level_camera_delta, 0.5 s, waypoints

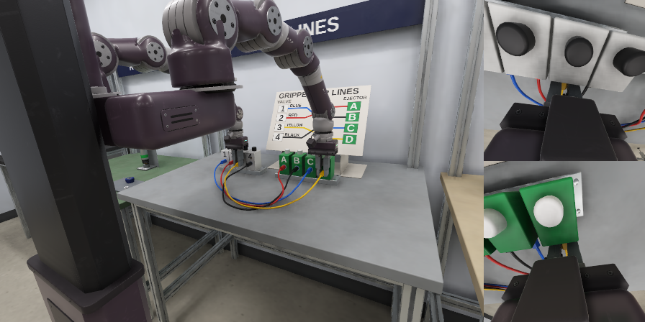R 276 319 864, 0 100 0, 84 0 -54, 16. L -43 319 1070, 0 100 1, 84 0 -54, 16. Base. Camera 1200, -2 28 96, 100 8 0

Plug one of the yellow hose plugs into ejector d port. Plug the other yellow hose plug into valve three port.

R505499507500500500484 L505499508500500500484 B500500500
